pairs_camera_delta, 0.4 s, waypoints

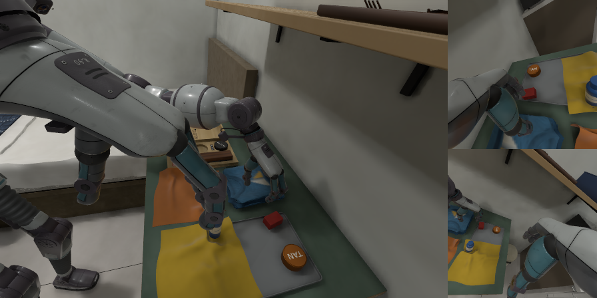R -89 58 241, -8 81 58, 99 10 0, 119, tips 21 -14 152, 30 130 154, 6 130 155. L 116 129 672, -10 79 60, -78 -44 44, 68, tips 21 -14 153, 34 -102 154, 10 -102 154. Base. Camera 590, 8 -80 -59

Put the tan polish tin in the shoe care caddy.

R: position x=+0 y=+0 z=+0 rotation rx=+0.1 ry=+0.0 rz=+0.0 thumb thumb_x=+0 thumb_y=+0 thumb_z=+0 index index_x=+0 index_y=+0 index_z=+0 | L: position x=+85 y=+100 z=-112 rotation rx=+1.6 ry=-17.3 rz=-14.0 grip=+1 thumb thumb_x=+0 thumb_y=+0 thumb_z=+0 index index_x=+0 index_y=+0 index_z=+0 middle middle_x=+0 middle_y=+0 middle_z=+0 | base forward=+0 left=+0 turn_left=+0.0
